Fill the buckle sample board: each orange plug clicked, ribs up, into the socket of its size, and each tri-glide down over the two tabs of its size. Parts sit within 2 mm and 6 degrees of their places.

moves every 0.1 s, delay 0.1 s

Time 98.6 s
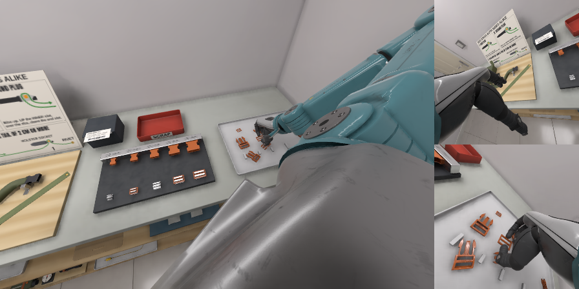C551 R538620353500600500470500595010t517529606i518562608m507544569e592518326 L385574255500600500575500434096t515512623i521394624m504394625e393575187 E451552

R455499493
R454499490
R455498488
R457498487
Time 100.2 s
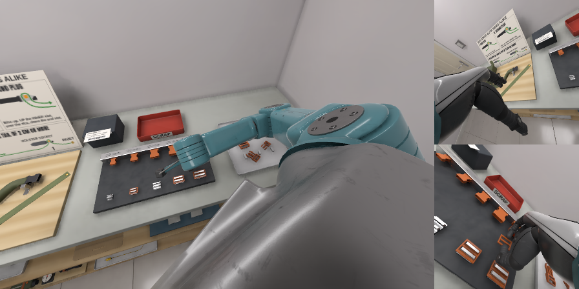C551 R469619322500600500471500596010t517529606i518562608m507544569e535582336 L385574255500600500575500434096t515512623i521394624m504394625e393575187 E451552

R466502474500502500500e443481504
R467503476500502500500e447479501
R471504478e457488494
R475504481499501501500e468495490
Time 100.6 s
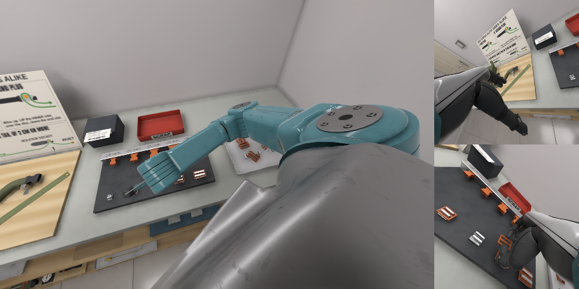C551 R454621312500600501474499596010t517529606i518562608m507544569e512576335 L385574255500600500575500434096t515512623i521394624m504394625e393575187 E451552

R482507487
R487508492
R494506496
R498502499500500500500
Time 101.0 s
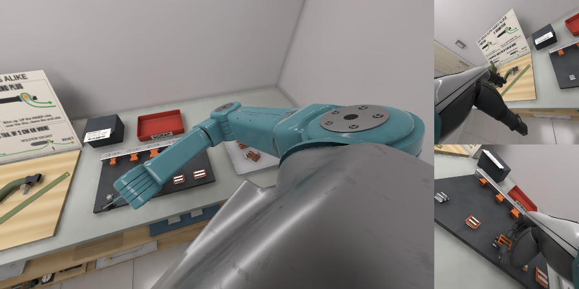C551 R447623306500600500474500597010t517529606i518562608m507544569e506576332 L385574255500600500575500434096t515512623i521394624m504394625e393575187 E451552

hold
hold
R501501500
R501502501
R501503501
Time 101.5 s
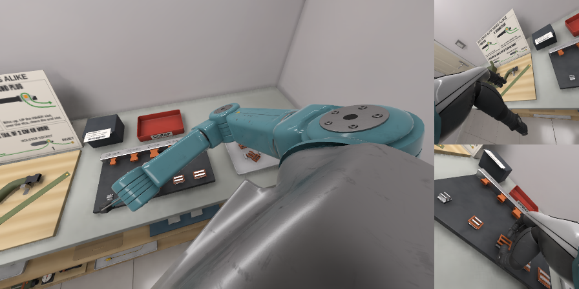C551 R447624306500600500474500597010t517529606i518562608m507544569e506577332 L385574255500600500575500434096t515512623i521394624m504394625e393575187 E451552

R501503500
R500504500
R500504501
R500504500
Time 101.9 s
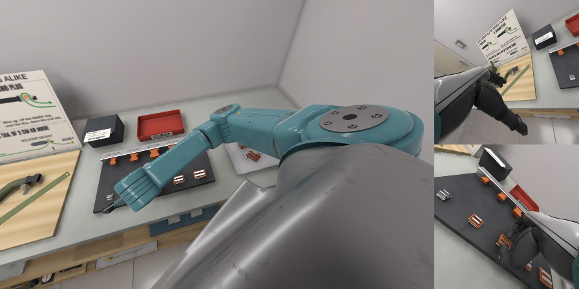C551 R447625306500600500474500597010t517529606i518562607m507544569e507577332 L385574255500600500575500434096t515512623i521394624m504394625e393575187 E451552

R500503500
hold
hold
hold
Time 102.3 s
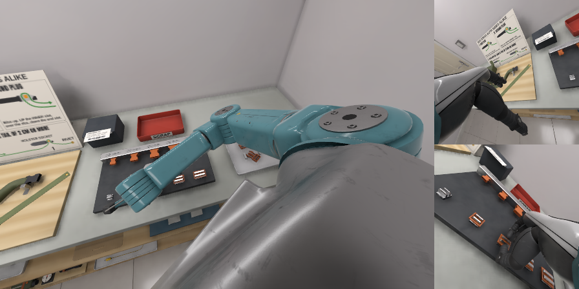C551 R447626307500600500474500597010t517529606i518562607m507544569e507577331 L385574255500600500575500434096t515512623i521394624m504394625e393575187 E451552

Ri500499500
Ri500499500
Rt500499500i500501500
Rt500498500i500502500
Rt500497501i500503500
Rt499493501i499508500m500500502
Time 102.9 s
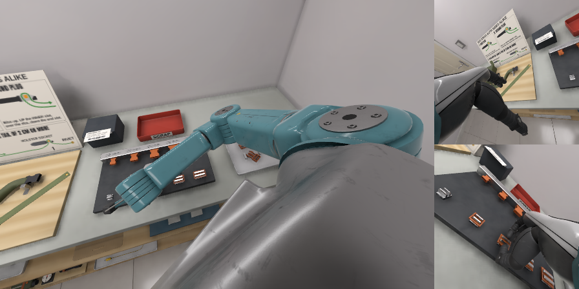C551 R447626307500600500474500597011t517527606i518563608m507544569e507577331 L385574255500600500575500434096t515512623i521394624m504394625e393575187 E451552

Rt500496500m500499504
Rt500497500m500499504
Rm500500503
Ri500501500m500500502
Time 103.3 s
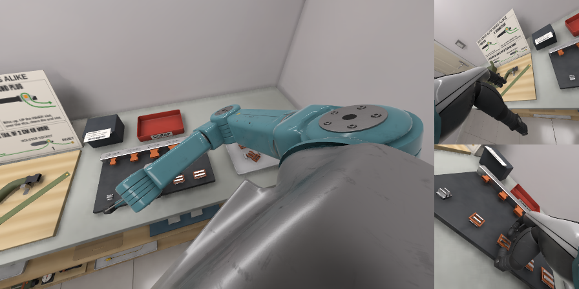C551 R447626307500600500474500597020t517522606i517571608m507543573e507577331 L385574255500600500575500434096t515512623i521394624m504394625e393575187 E451552

hold
hold
R500495501
R500490501
R499487501
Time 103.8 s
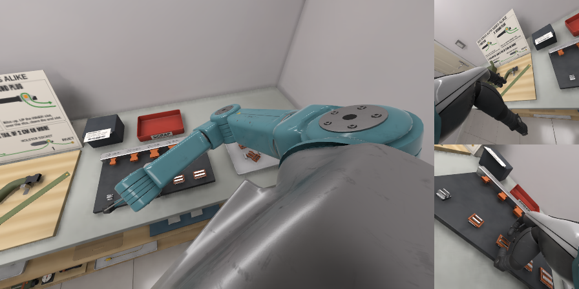C551 R447624307500600500474500597020t517522607i517571608m507543574e507577332 L385574255500600500575500434096t515512623i521394624m504394625e393575187 E451552

R499488500e496493503
R500493500
hold
R500500500
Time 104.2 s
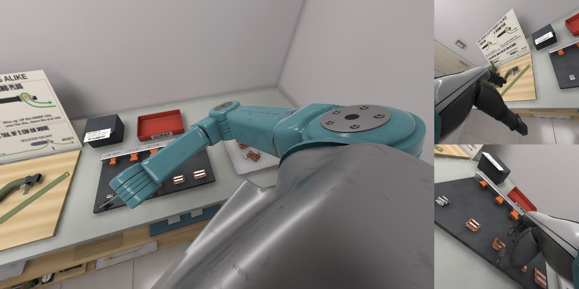C551 R447621307500600500474500597020t517522607i517571608m507543574e506575333 L385574255500600500575500434096t515512623i521394624m504394625e393575187 E451552

hold
R501499500t500503500i500497500
R506496503t500504499i500497499e504494505
R512493508t500502500i500498500e508488511
R520492514t500503499i500497499e514481519
R526492519t500507498i501493498m500500497e521474524
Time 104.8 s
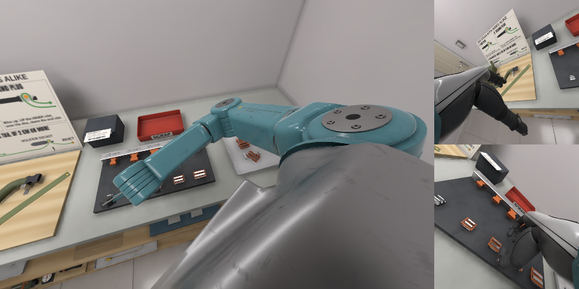C551 R450619309500600500474500597016t517525606i517569607m507543574e510570337 L385574255500600500575500434096t515512623i521394624m504394625e393576187 E451552

R532494525500498499500t500499500i500499500m499500500e532473525
R536497529500497499500t500498501i500502501m500500501
R537499531500497500500
R536499531500497500500e555482513
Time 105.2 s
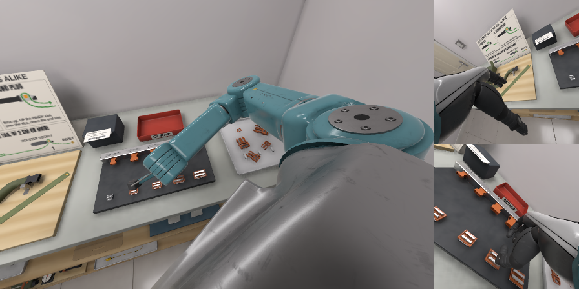C551 R465617320500600500471500596014t517526606i517567607m506543574e528561347 L385574255500600500575500434096t515512623i521394624m504394625e393575187 E451552

R536499531500497499500
R537499530500497500500
R538500531500497500500
R537500533500497500500
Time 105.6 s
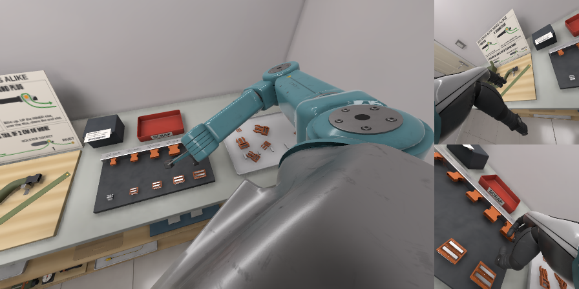C551 R480617334500600500467500594015t517525607i517568607m507543574e553553348 L385575255500600500575500434096t515512623i521394624m504394625e393576187 E451552

R536501533500497500500
R534500533500497500500
R534501534500497500500
R534502534500497500500
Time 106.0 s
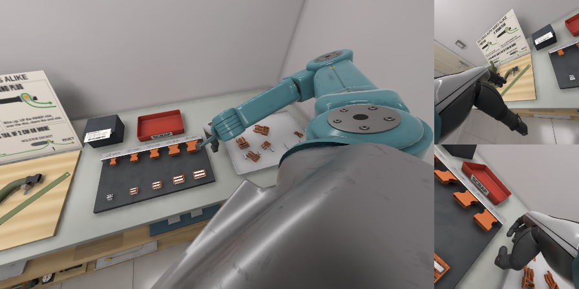C551 R496617348500600500462500593015t517525607i517568607m507543574e575544341 L385574255500600500575500434096t515512623i521394624m504394625e393576187 E451552

R535504534500497500500
R534505533500496500500
R533506533500496500500
R531508533500497500500
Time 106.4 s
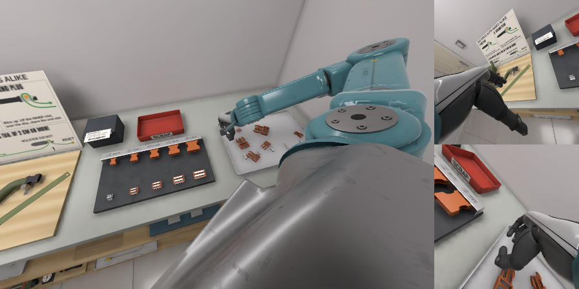C551 R511619362500600500457500590015t517525607i517568607m507543574e588537333 L385574255500600500575500434096t515512623i521394624m504394625e393576187 E451552

R527513529500497500500
R522517523
R516517516501499500500
R509514510
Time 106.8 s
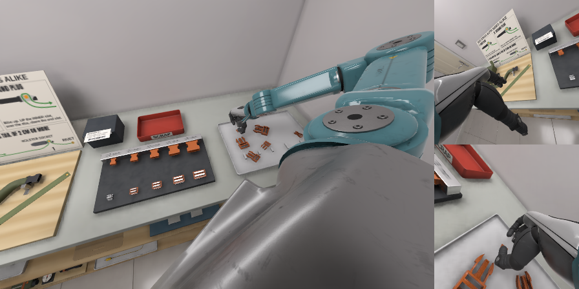C551 R522625374500600500454500589015t517525607i517568607m507543574e590536331 L385574255500600500575500434096t515512623i521394624m504394625e393576187 E451552

R504508505
hold
R500500500500500500500
hold
